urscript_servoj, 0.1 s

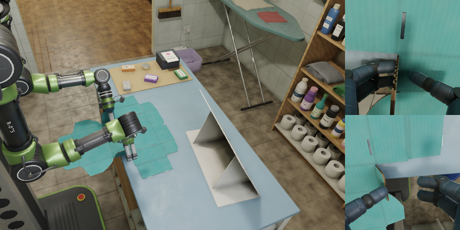R joints -4 -10 109 36 -95 98, 395 -144 78, 0 -7 -100, 0 -100 7, 42, tips 0 -30 129, 12 29 130, -12 28 131. L joints 0 -10 95 44 -87 87, 392 135 8, 0 -7 -100, -1 -100 7, 18, tips 0 18 129, 12 -17 131, -12 -18 131. Torso joints 744. Base. Camera 204 -879 1025, 34 64 -69, 91 -42 6
servoj([-0.0672, -0.1756, 1.8991, 0.6325, -1.6569, 1.7164]) # right
rq_move(171) # right
set_thumb([0.000, -0.030, 0.129]) # right
set_index([0.012, 0.029, 0.130]) # right
set_middle([-0.012, 0.028, 0.131]) # right
servoj([-0.0018, -0.1703, 1.6640, 0.7655, -1.5181, 1.5133]) # left
rq_move(218) # left
set_thumb([0.000, 0.018, 0.129]) # left
set_index([0.012, -0.017, 0.131]) # left
set_middle([-0.012, -0.018, 0.131]) # left
set_torso([0.744])
set_base([0.000, 0.000, 0.0000])

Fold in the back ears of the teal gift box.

rq_move(170) # right
set_middle([-0.012, 0.029, 0.131]) # right
servoj([-0.0639, -0.1717, 1.6671, 0.7675, -1.4710, 1.5651]) # left
rq_move(229) # left
set_thumb([0.000, 0.013, 0.129]) # left
set_index([0.012, -0.019, 0.131]) # left
set_middle([-0.012, -0.013, 0.131]) # left
